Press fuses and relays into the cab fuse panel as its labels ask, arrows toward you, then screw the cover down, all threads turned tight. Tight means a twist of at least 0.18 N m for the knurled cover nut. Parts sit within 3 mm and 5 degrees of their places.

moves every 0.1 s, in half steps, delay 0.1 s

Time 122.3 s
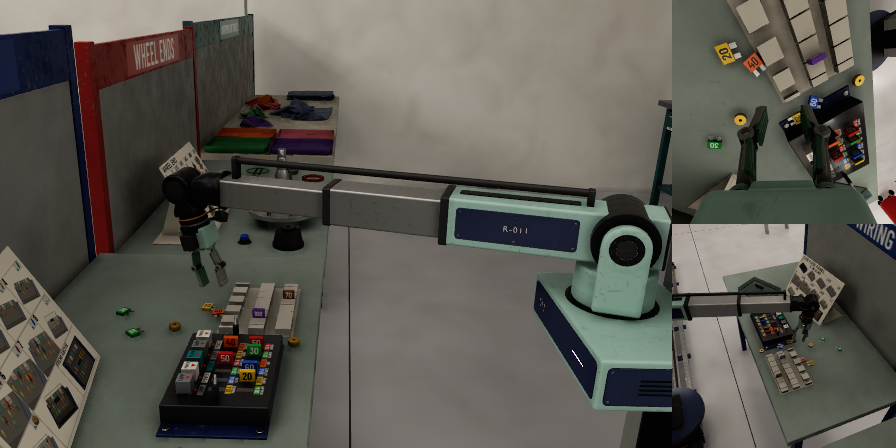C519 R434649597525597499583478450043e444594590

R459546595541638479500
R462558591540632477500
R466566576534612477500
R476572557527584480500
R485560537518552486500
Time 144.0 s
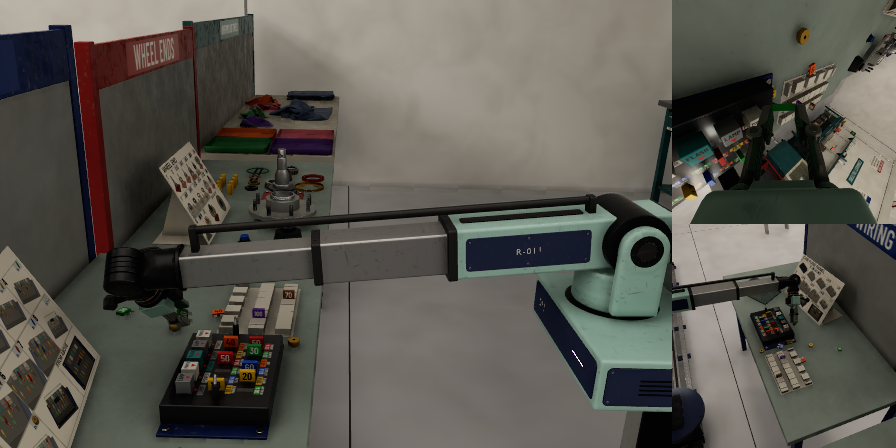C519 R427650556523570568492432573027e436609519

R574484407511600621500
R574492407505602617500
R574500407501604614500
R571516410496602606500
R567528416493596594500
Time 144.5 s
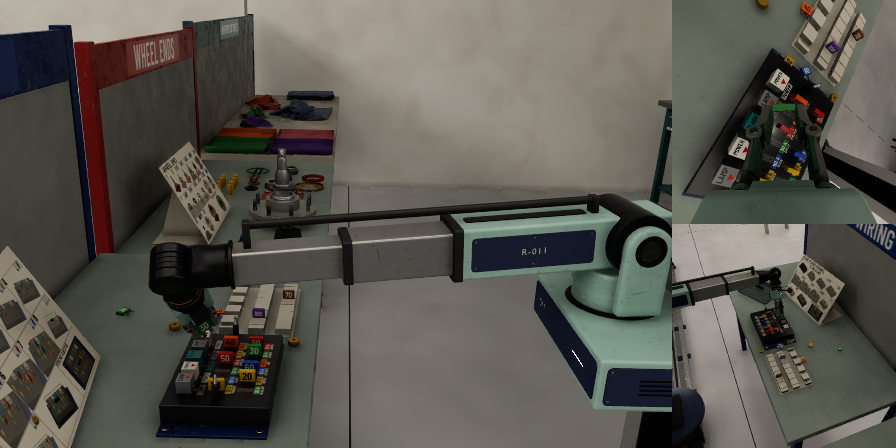C519 R442648538506578562582461541027e460602506

R553546435492578570500
R539554454495558545500
R522544474497534525500
R510526487498518512500
hold
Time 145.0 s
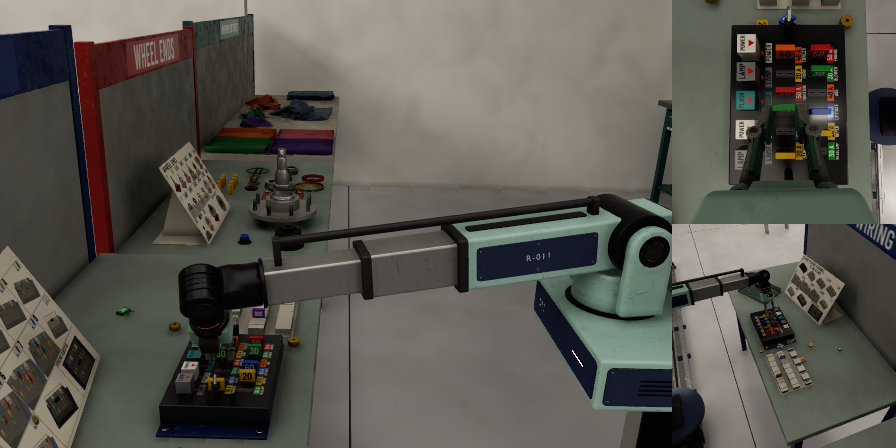C519 R450656527501582558600499500027e474607498

hold
hold
hold
R500506500
R500512500
R500518500
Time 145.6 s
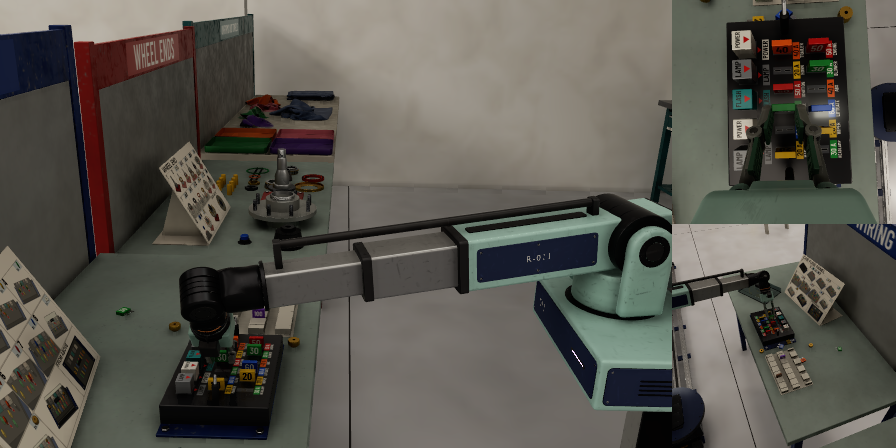C519 R451657526501582557600500498027e475608498

R500522500
R500522500
R500522500
R498526501
R500526500
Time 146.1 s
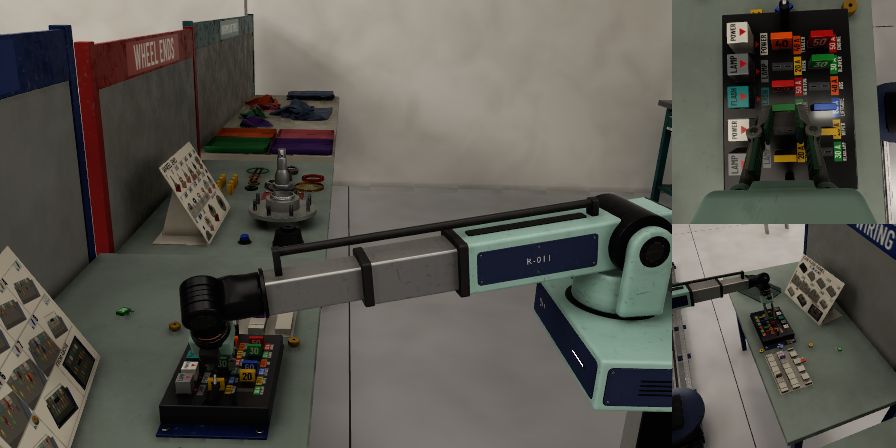C519 R451661526501582558600500498027e475611498

R500524500
hold
hold
R500506500
R500498500
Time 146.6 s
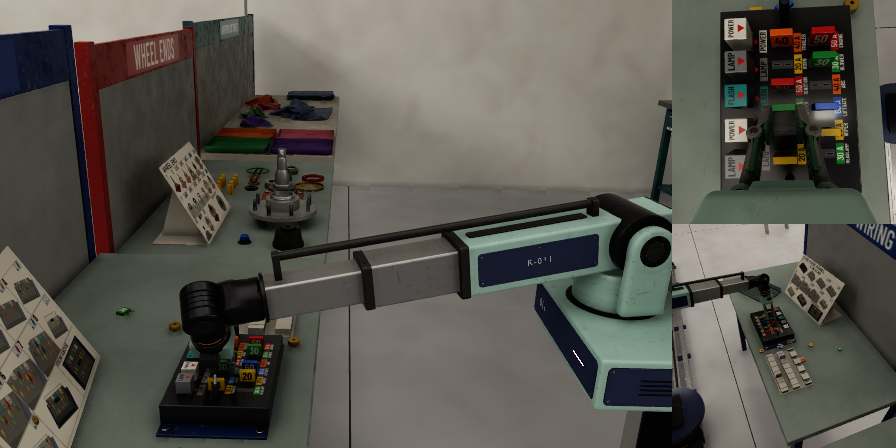C519 R451662526501581559600500498027e474613497

hold
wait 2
R500498500
hold
R500498500500500500515
R500498500500500500510
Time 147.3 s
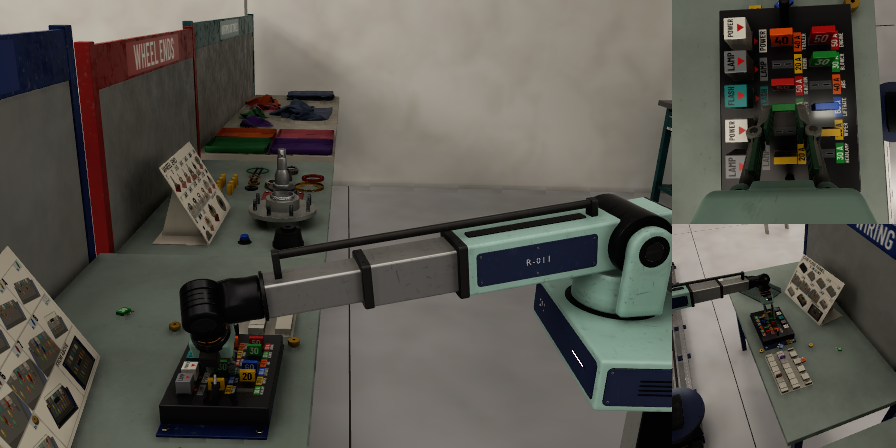C519 R451662526501582557600500498027e475612498

hold
hold
R500490500
R500470500
R484452519495494498500
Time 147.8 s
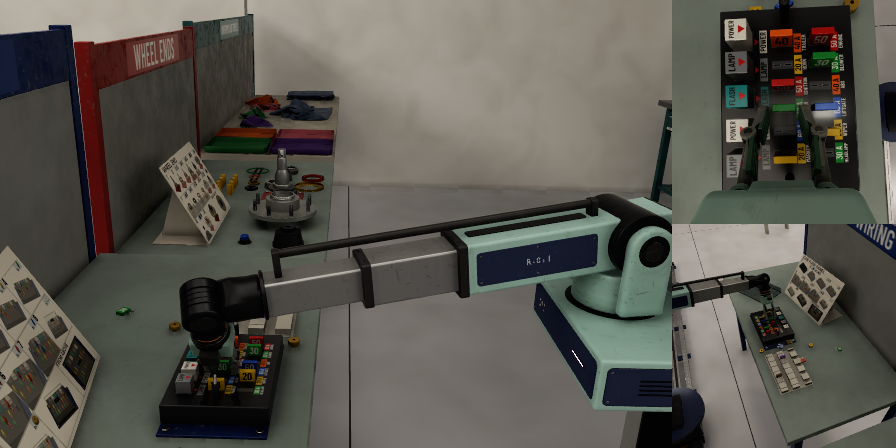C519 R451661526501582557600500498038e475612498

R455440553489484494500
R422444590481472490500
R401460618477462486500
R389476630474456485505
R385490636474452485500
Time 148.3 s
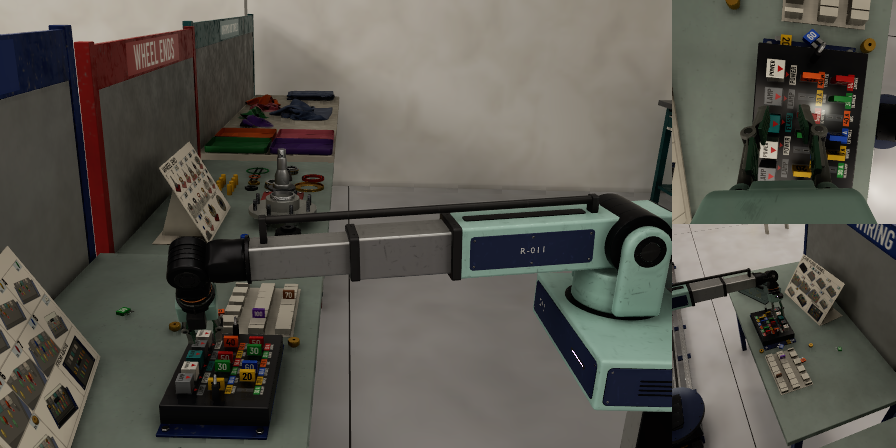C519 R439652540498587549599495513038e467601511

R382496639478450488500
R382502639479448491500
R384506638482446492500
R384510638483444494500
R384514638486442497500
